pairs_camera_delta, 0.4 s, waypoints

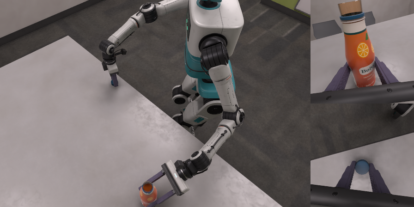R -241 -130 1289, 0 58 82, 38 76 -53, 40. L -36 373 867, -81 58 9, -46 -72 51, 66. Camera 996, 0 -57 -82

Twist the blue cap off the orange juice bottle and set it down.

R: position x=+0 y=+1 z=+3 rotation rx=+0.2 ry=+0.3 rz=-0.1 grip=+39 | L: position x=+0 y=+1 z=+2 rotation rx=+0.6 ry=+0.0 rz=+0.0 grip=+40
